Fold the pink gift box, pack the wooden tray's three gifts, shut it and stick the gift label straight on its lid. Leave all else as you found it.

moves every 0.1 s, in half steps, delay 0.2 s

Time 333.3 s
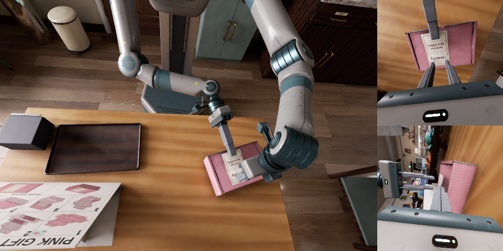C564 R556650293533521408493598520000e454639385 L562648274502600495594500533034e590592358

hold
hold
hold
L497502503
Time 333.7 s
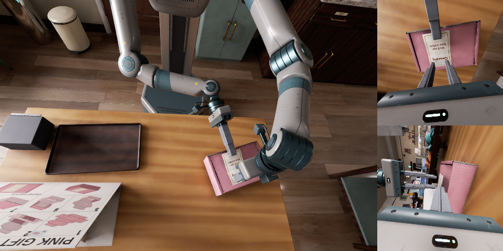C564 R556650293533521408493598520000e454639385 L561649274502600495594500533034e589592358

L497506503
L497510503
L499512504
L499512504
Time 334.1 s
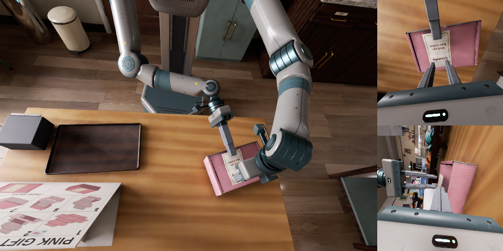C564 R556650293533521408493598520000e454639385 L561650274502600495594500533034e589592358

L500510503
L500506503
L499504501
L497502503
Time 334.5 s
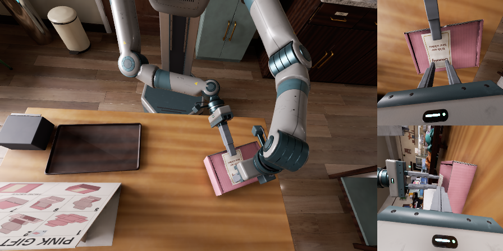C564 R556650293533521408493598520000e454639385 L561652274501600495594500533034e589593358

L497502503
L499502504
L499502504
hold
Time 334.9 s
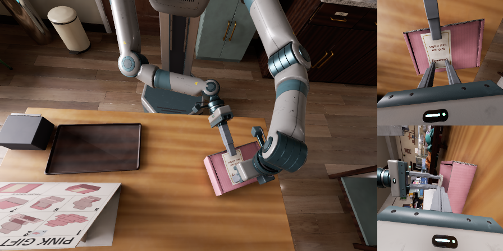C564 R556650293533521408493598520000e454639385 L561653274502600495594500533034e589594358

L499504504
hold
hold
R497496503500500500509
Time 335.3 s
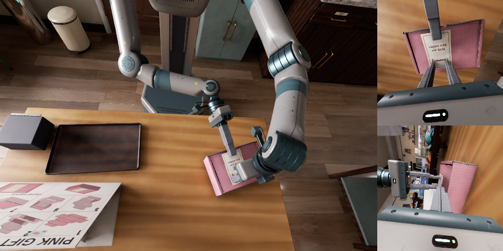C564 R556650293533521408493598520000e454639385 L561653274502600495594500533034e589594358

hold
hold
R500494503
R499494504
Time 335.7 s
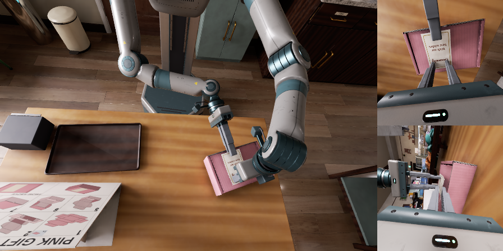C564 R555650293533521408493598520009e454639385 L561653274502600495594500533034e589594358

R499494507
R496496510
R493498516
R490498521
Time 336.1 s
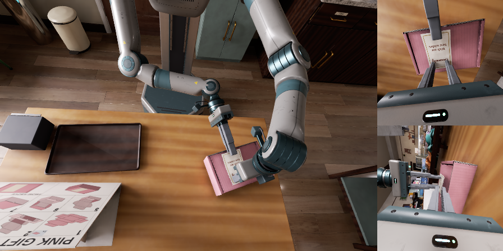C564 R555649294533521408493598520009e454639385 L561653274502600495594500533034e589594358

R489498525
R489498531
R486496537
R483494542
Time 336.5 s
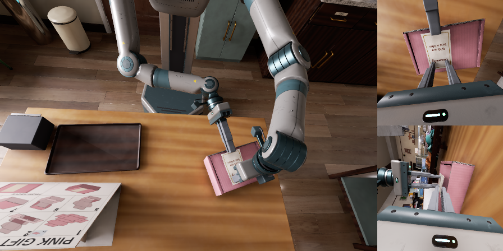C564 R554649297533521408493598520009e452640386 L561653274502600495594500533034e589594358

R480490545
R477488545e473510510
R476488544
R479488535
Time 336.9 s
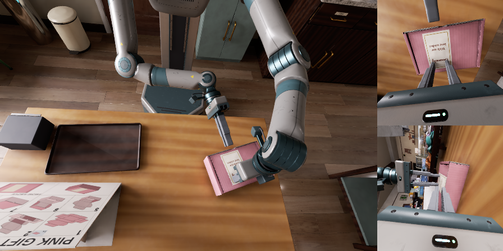C564 R552649303533521408493598520009e448643387 L561653274502600495594500533034e589594358

R486492525
R492494514
hold
R497498503
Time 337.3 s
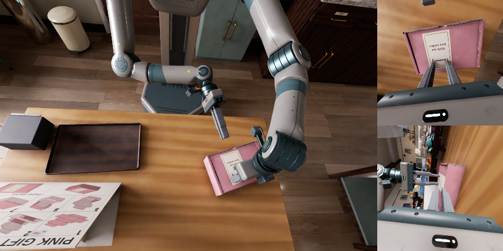C564 R549647310533521408493598520009e444645389 L561654274502600495594500533034e589594358

hold
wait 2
L499498501
hold
hold
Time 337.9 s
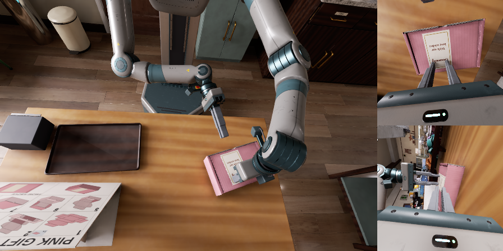C564 R548647310533521408493598520009e444645389 L561654274502600495594500533034e589594358

hold
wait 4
L499498504500500500512
hold
hold
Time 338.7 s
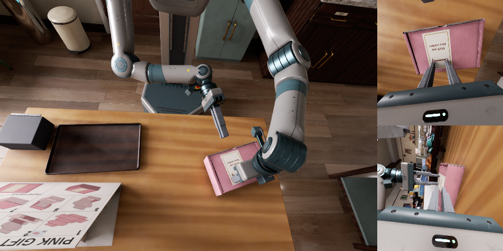C564 R548647310533521408493598520009e444645389 L561654274502600495594500533034e589594358

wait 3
L497496503
L497494503
L499490501
L499486501
L499486501
hold
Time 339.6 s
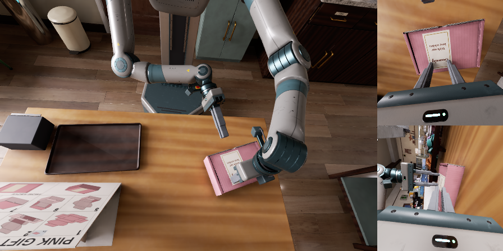C564 R548647310533521408493598520009e444645389 L561653274502600495594500533046e589593358

hold
hold
L499494504501500501460
L497492503503500500460
L499492501503500500460
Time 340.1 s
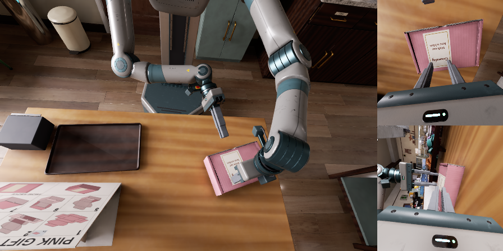C564 R548647310533521408493598520009e444645389 L561652274501600495594500533046e588593358

L499496499501500501484
L500500500500500500500
L500504500
L500506503
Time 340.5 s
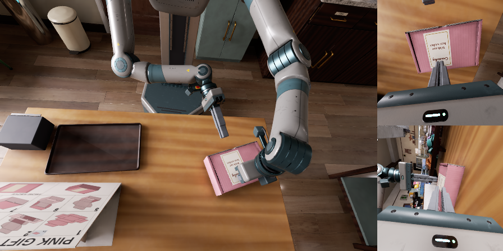C564 R548647310533521408493598520009e444645389 L561651274501600497594500533001e587592357

L500508503
L499508504
L499508504
L497506503
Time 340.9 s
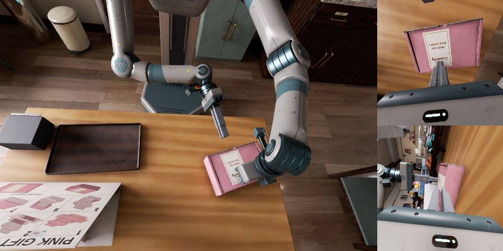C564 R548647310533521408493598520009e444645389 L562652273501600497594500533000e587592357

hold
L499502501
hold
hold
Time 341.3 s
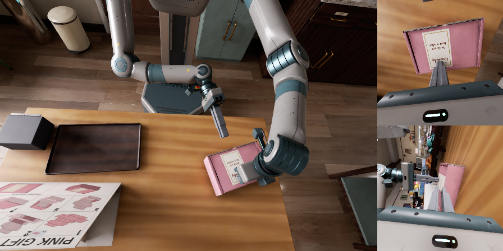C564 R548647310533521408493598520009e444645389 L562654274501600496594500533000e587593357

L499502501500500500540
L499502501500500500540
L500504503500500500540
L499504504500500500524
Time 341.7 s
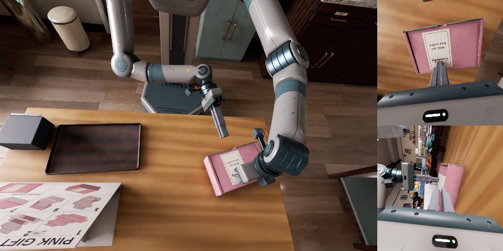C564 R548647310533521408493598520009e444645389 L562654274501600497594500533006e586593357

hold
hold
hold
L500502503
hold
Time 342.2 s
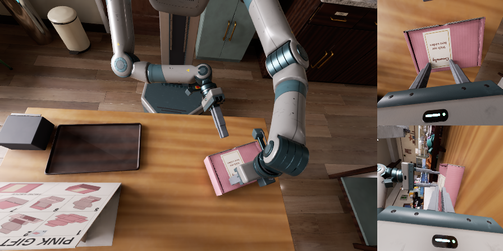C564 R548647310533521408493598520009e444645389 L561654273501600497594500533060e586593357

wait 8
L500504503
hold
L500502503
hold
hold
L500492503
L499486504
L497480508
L494478514
hold
